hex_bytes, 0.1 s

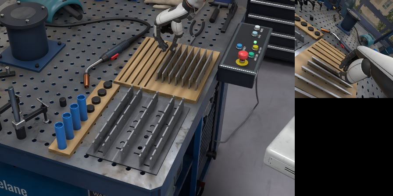R 85 1038 1595, 3 100 -1, -93 4 37, 10, tips 21 51 177, 34 82 178, 9 82 178, -14 57 94, -31 55 84. Base. Camera 1129, 0 63 77, 100 0 0

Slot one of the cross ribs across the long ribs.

7FF7FC833800800800EEB800800800800800800800800800800800800800800800800800800
